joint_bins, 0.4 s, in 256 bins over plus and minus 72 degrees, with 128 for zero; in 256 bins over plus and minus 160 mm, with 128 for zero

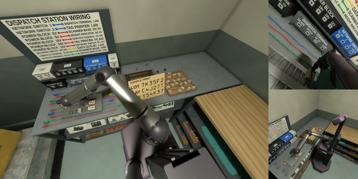R joints -30 68 42 72 85 -70 -75, 536 422 64, 10 -17 -98, 99 -10 12, 12, tips 17 29 124, 16 66 125, 7 45 62, -10 43 56, -22 42 51. Torso joints 758. Base. Camera 10 133 772, 53 -18 -82, -32 -95 0

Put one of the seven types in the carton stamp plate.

127 130 127 128 126 130 128 0 127 128 128 128 128 128 128 128 128 128 128 128 128 128 128 128 128 128 128
